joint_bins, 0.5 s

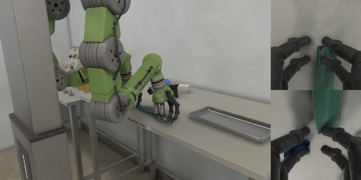R joints -20 -13 6 120 123 126 152, 402 -141 908, 26 -14 -95, 96 1 27, 16, tips 18 -16 146, 18 16 147, -18 16 146, -18 -19 146. L joints -19 -32 39 100 133 116 -20, 403 124 908, 27 6 -96, 96 0 27, 16, tips 18 16 147, 18 -16 147, -18 -16 146, -18 16 146. Torso joints 810. Base. Camera -327 -847 1321, 59 76 -27, 78 -62 -4

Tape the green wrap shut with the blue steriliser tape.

131 130 138 123 111 160 102 33 128 128 128 128 128 128 128 128 128 128 130 128 131 129 140 120 118 154 110 32 128 128 128 128 128 128 128 128 128 128 128 128 128 128 128 128
